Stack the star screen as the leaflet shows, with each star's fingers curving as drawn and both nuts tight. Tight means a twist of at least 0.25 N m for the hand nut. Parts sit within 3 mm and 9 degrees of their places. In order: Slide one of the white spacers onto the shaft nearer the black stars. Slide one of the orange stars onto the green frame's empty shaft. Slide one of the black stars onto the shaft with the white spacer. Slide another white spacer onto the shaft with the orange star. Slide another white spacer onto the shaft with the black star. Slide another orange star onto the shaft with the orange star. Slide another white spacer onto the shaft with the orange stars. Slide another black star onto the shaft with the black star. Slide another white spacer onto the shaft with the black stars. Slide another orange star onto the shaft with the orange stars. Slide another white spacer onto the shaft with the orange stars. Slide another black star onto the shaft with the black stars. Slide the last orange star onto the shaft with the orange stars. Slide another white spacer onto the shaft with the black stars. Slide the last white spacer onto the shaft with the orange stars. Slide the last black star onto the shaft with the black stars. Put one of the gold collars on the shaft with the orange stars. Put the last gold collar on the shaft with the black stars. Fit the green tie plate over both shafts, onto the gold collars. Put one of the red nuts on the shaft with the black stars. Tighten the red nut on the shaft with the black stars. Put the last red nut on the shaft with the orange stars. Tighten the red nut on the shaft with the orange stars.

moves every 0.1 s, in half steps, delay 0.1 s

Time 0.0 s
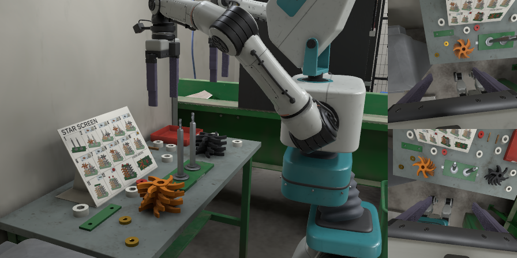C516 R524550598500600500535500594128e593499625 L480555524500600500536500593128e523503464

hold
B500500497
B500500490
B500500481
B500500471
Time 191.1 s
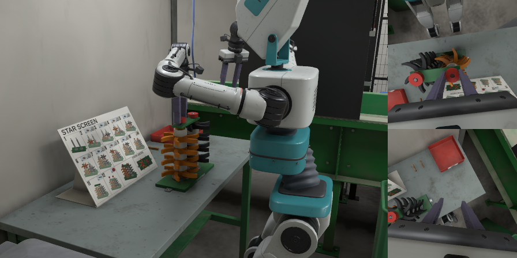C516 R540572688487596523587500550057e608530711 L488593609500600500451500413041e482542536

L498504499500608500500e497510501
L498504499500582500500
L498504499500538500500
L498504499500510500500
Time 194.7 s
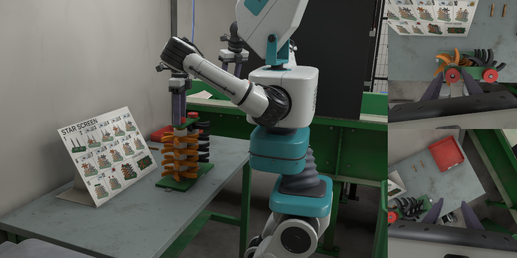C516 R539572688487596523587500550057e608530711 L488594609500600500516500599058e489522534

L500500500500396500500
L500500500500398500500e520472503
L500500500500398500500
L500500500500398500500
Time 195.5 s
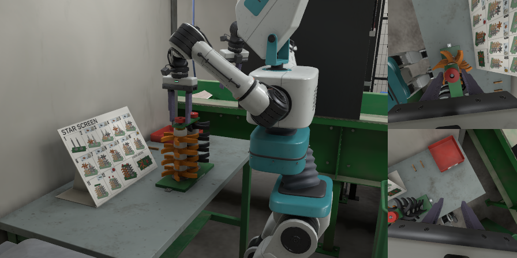C516 R539572688487596523587500550057e608530711 L488594610500600500411500545058e496513536

hold
L500500500500502500460
L500500500500502500460
L500500500500500500460
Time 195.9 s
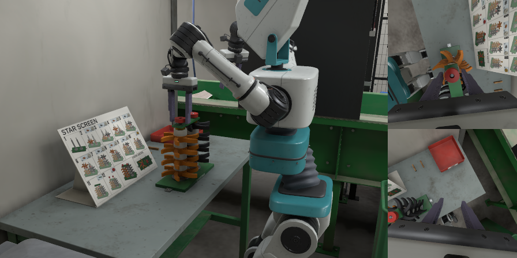C516 R539572688487596523587500550057e608530711 L488594610500600500411500546058e497512536

L500500500500500500460
L497498501500500500490
L497498501500500500490
L497500501502524501490
L499500502502564501500
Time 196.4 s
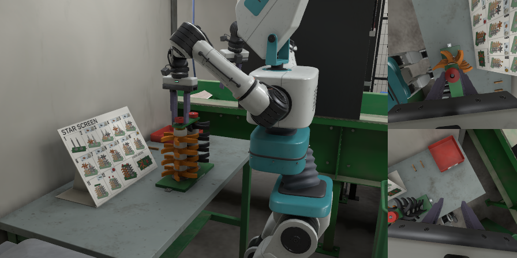C516 R539572688487596523587500550057e608530711 L488594609500600500411501546041e497512536

L499500502500592500500e482522496
L499500502500600500500
L499500502502602501500
L499500502502602501500e484524496
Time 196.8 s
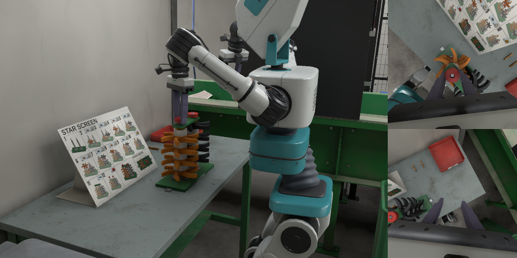C516 R539572688487596523587500550057e608530711 L488594609500600499454501589041e493517535

L501500503500602500500
L501500503500602500500
L501500503501602498500e486522497
L501500503501602498500
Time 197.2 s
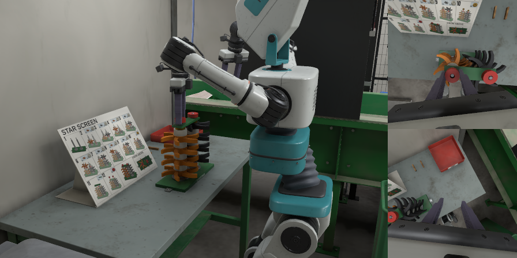C516 R539572688487596523587500550057e608530711 L488594609500600499530501595041e489523535

L502500501502600501500
L504500501502600501500e491522497
L504500501501602498500
L504500501501602498500e491520501
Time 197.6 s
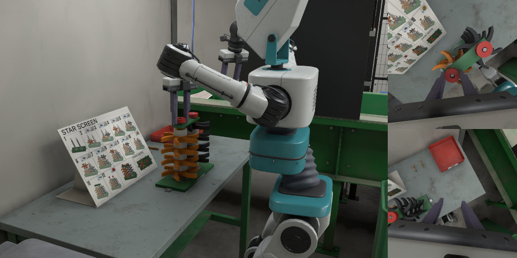C516 R539572688487597523587500550057e608530711 L488594610500600500588500547041e487528534

L503500499500602500500
L503500499500602500500
L503500499500602500500e493518502
L503500499500602500500
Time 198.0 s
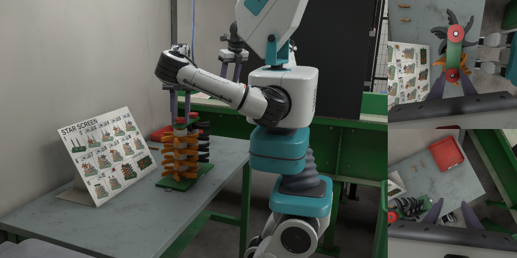C516 R539572688487596523587500550057e608530711 L488594610500600500596500471041e485533535

L503500499500602500500
L503500499500602500500e495516502
L501500498500600500500
L501500496500600500500
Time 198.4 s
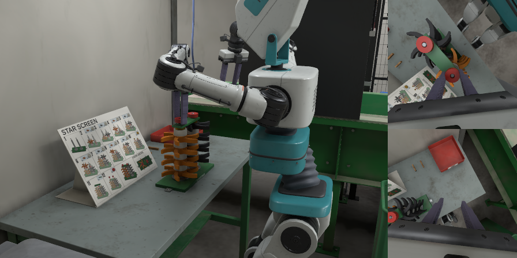C516 R539572688487597523587500550057e608530711 L488594610500600500547500412041e483536535

L501500498500602500500e496512499
L501500498500602500500
L501500498500602500500
L499500497500602500500
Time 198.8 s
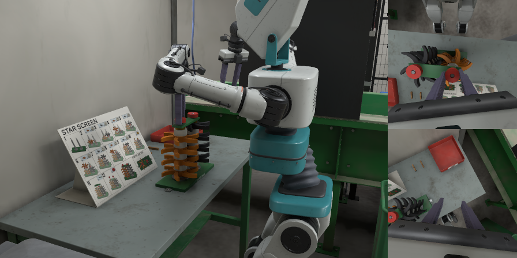C516 R539572688487597523587500550057e608530711 L488594610500600500471500404041e482540535

L499500497500602500500e497510501
L499500497500602500500
L499500497500578500500
L499500497500536500500
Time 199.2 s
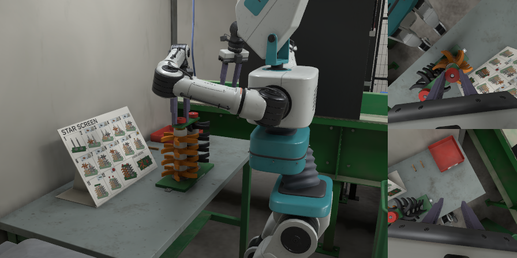C516 R539572688487596523587500550057e608530711 L488594610500600500412500453041e481543536

hold
hold
L499500497500498500517
hold
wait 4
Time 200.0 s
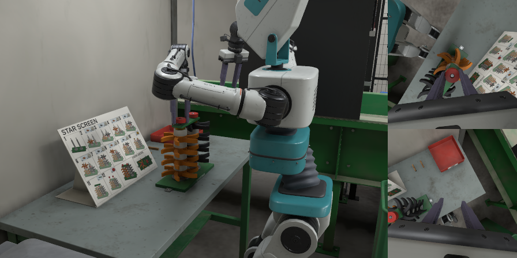C516 R539572688487597523587500550057e608530711 L488594610500600501405500467041e481544536

hold
hold
L500500500500492500500
L499500502500456500500
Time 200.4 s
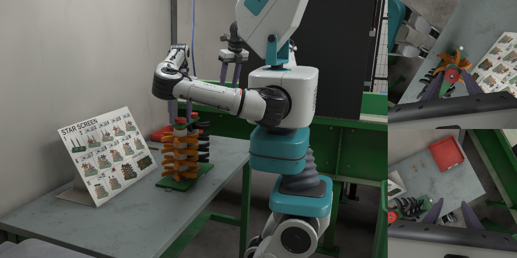C516 R539572688487596523587500550057e608530711 L488594609500600500406500466058e481544536

L499500502498418499500e504482499
L500500500498402499500
L500498500500398500500
L502500501500398500500
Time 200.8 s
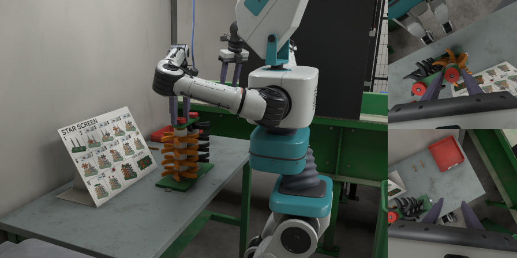C516 R539572688487597523587500550057e608530711 L488594609500600500442500418058e482541536

L501500498500398500500e504482499
L500500500500398500500
L500500500500398500500
L500500500500398500500e505482498
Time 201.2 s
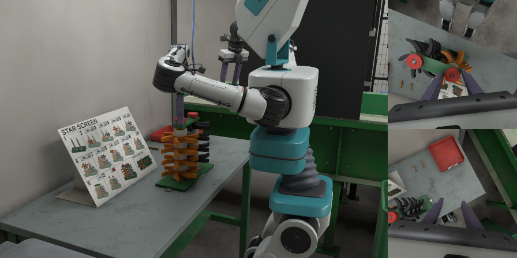C516 R539572688487596523587500550057e608530711 L488594609500600500517500402058e483538535

L500500500500396500500
L502498501500396500500e507480498
L500500500498398499500
L500500500500398500500e506482500
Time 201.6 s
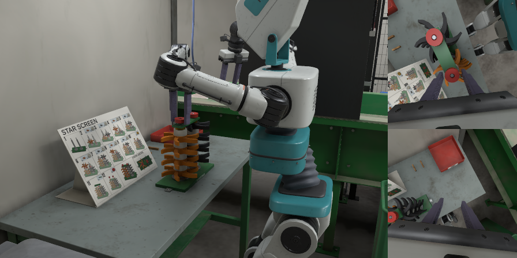C516 R539572688487597523587500550057e608530711 L488594609500600500583500444058e484535534

L500500500500398500500
L500500500500398500500e509478499
L502500501500398500500
L500498500500398500500
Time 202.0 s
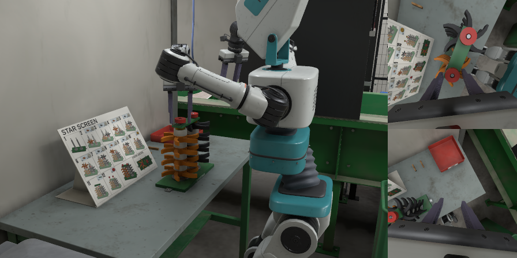C516 R539572688487596523587500550057e608530711 L488594609500600500598500519058e485530534

L500500500501398498500e511478500
L499500502501398498500
L500500500500398500500
L500500500500398500500e513474500
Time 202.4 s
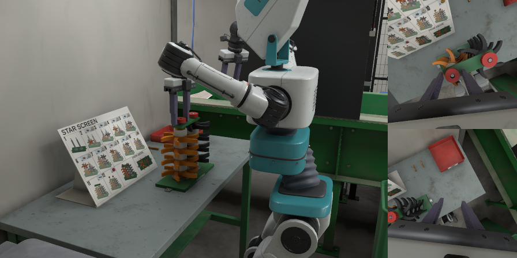C516 R539572688487596523587500550057e608531711 L488594610500600500556500583058e488526534

L502500501500398500500
L502498501500398500500
L500500500500398500500e516474502
L500500500500398500500
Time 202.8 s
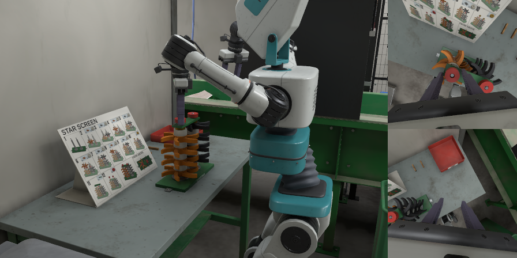C516 R539572688487596523587500550057e608530711 L488594610500600500481500598058e490521535

L500500500500398500500
L500500500500398500500e520472503
L500500500500406500500
L500498500502442501500
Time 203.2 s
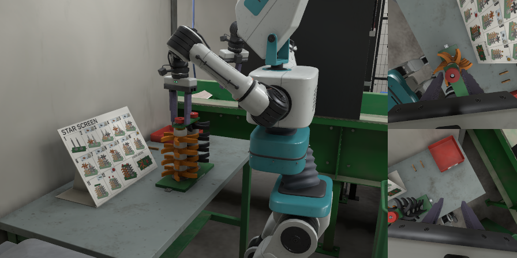C516 R539572688487596523587500550057e608530711 L488594609500600500417500556058e495514536

hold
L500500500500498500500
hold
L500500500500500500460
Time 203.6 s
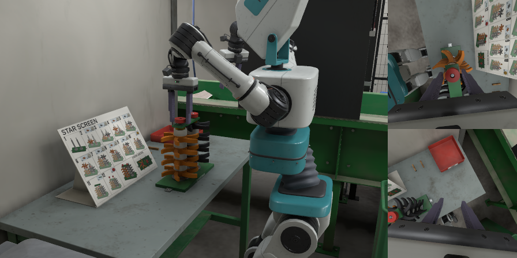C516 R539572688487596523587500550057e608530711 L488594610500600500409500541058e496513536

L500500500500500500460
L500500500500502500460
hold
hold
hold
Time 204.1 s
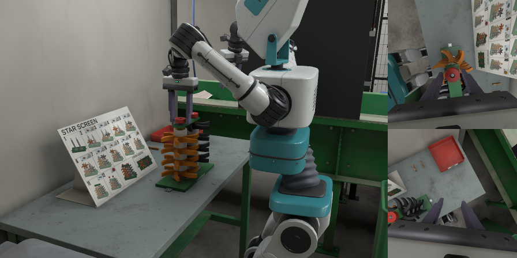C516 R539572688487596523587500550057e608530711 L488594610500600500409500542058e496513536

hold
L500500500500500500460
L500500500500506500490
L500500500500542500490
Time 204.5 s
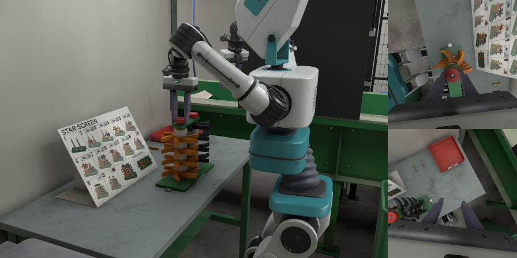C516 R539572688487596523587500550057e608530711 L488594610500600500409500542042e496513536

L501502498500582500490e485520495
L501502498500600500500
L500502500500604500500
L498502499500604500500e484524498
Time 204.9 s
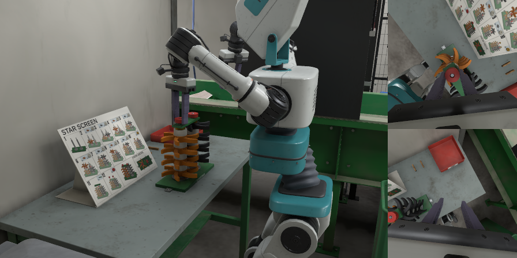C516 R539572688487597523587500550057e608530711 L488594610500600500442500581042e493517535

L498502499500602500500
L498502499500602500500
L498502499500602500500e487524500
L497502501500602500500
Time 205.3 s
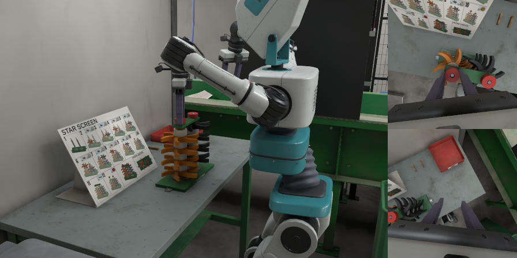C516 R540572688487596523587500550057e608530711 L488594609500600500517500598042e489523534

L497502501500602500500
L497502501500602500500e489520500
L497502501500602500500
L499502502500604500500
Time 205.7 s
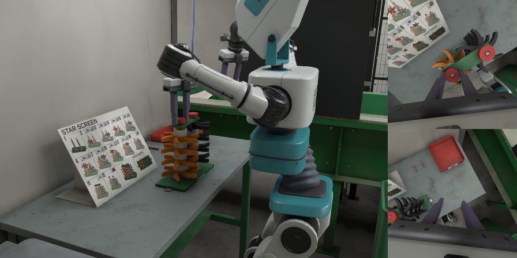C516 R539572688487596523587500550057e608530711 L488594609500600500582500557042e487528534

L499502502500604500500e493518502
L499502502500602500500
L499502502500602500500
L499502502500602500500e493518502
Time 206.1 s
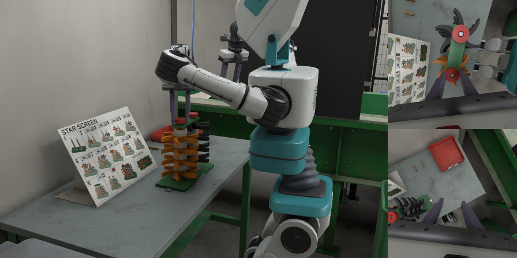C516 R539572688487596523587500550057e608530711 L488594609500600500598500482042e485532535

L501502503500602500500
L501502503500604500500
L501502503500604500500e496516501
L501502503500602500500
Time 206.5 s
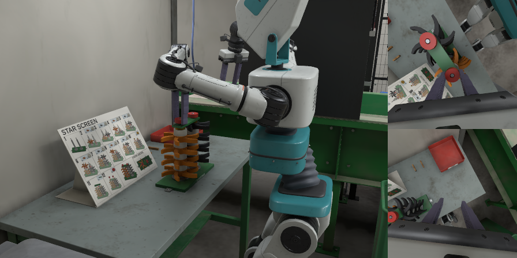C516 R539572688487596523587500550057e608530711 L488594609500600500556500417042e483537535

L501502503501602498500
L501502503501604498500e497514503
L502502501500604500500
L502502501500602500500
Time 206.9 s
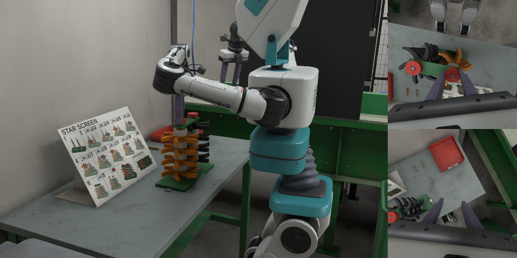C516 R539572688487596523587500550057e608530711 L488594610500600500481500402042e482540536

L502502501500602500500e497512503
L502502501500604500500
L502502501501596498500
L503502499501560498500
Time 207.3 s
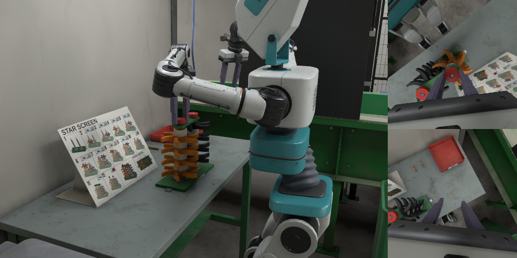C516 R539572688487596523587500550057e608530711 L488594610500600500417500445042e482543537

hold
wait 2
L503502499501500498516
hold
hold
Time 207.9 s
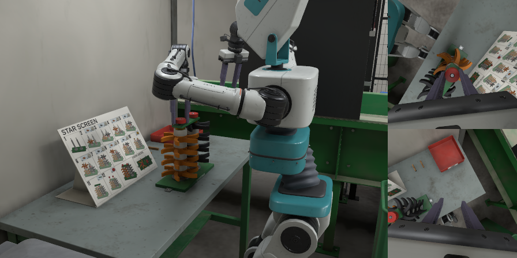C516 R539572688487597523587500550057e608530711 L488594610500600500405500469042e481544537

hold
L500500500
hold
L499500502500476500500e503490499
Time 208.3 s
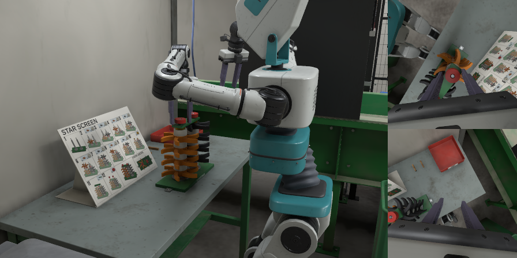C516 R539572688487596523587500550057e608530711 L488594609500600500405500469058e481545537

L500500500500434500500
L500498500500406500500
L500500500500398500500e503484497
L500500500500398500500
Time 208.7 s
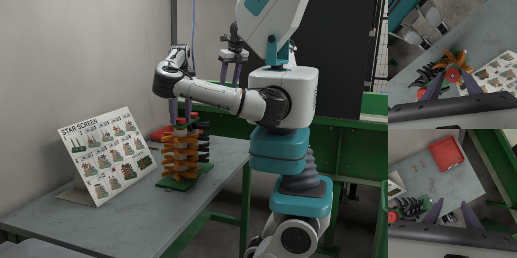C516 R539572688487596523587500550057e608531711 L488594610500600500427500432058e482543536

L500498500500398500500
L500500500500398500500e503484497
L500500500500398500500
L500500500500398500500
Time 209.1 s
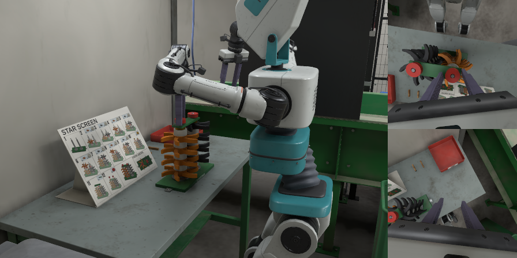C516 R539572688487596523587500550057e608530711 L488594610500600500497500400058e482539535

L500500500500398500500e506482500
L500500500498398499500
L500498500500398500500
L500500500500398500500e506480494
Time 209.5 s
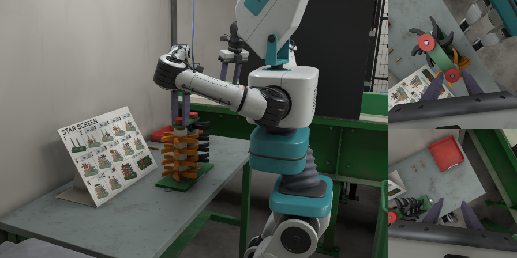C516 R539572688487597523587500550057e608530711 L488594610500600500569500427058e484536535

L500500500500398500500
L500500500500398500500
L500500500500398500500e509478499
L500500500501398498500
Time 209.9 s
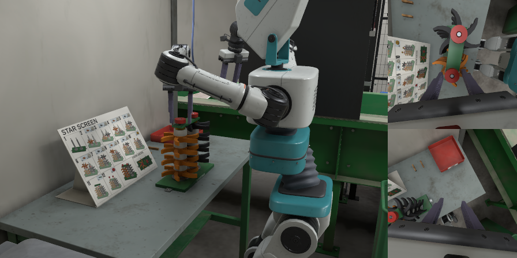C516 R539572688487596523587500550057e608530711 L488594610500600500600500497058e485532535

L500498500501398498500
L500500500500398500500e511476500
L500500500500398500500
L500500500500398500500
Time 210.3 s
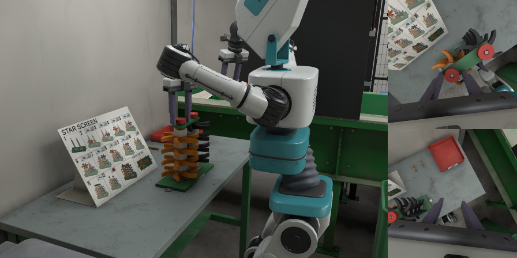C516 R539572688487596523587500550057e608530711 L488594610500600500572500569058e487527534

L500500500500398500500e515476501
L500500500500398500500
L500498500500398500500e515474501
L500500500501398498500
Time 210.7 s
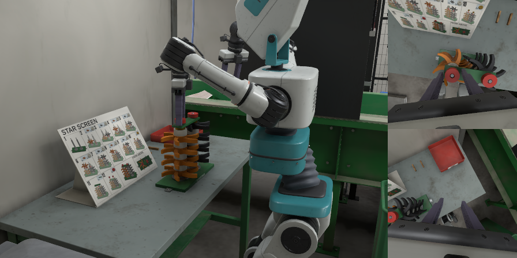C516 R539572688487597523587500550057e608531711 L488594610500600500502500600058e490522535

L500500500501398498500e516474502
L500500500500398500500
L502500501500398500500
L502500501500422500500e518478504
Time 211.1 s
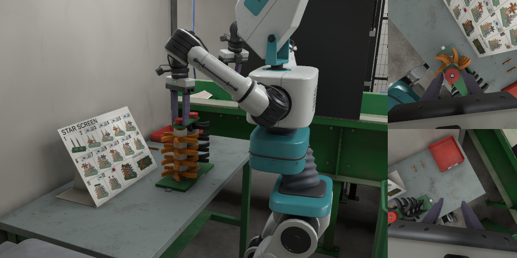C516 R539572688487596523587500550057e608530711 L488594610500600500430500572058e494516535

L498498499500462500500
hold
L500500500
hold
